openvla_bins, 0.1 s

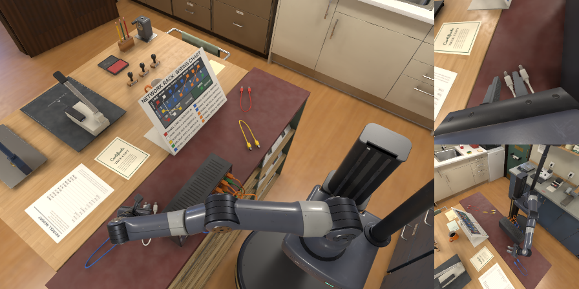R -286 241 1154, 8 -13 99, 99 11 -7, 29. Base. Camera 2005, 0 -58 -82

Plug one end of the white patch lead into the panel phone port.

128 129 129 128 128 128 67 128 128 128
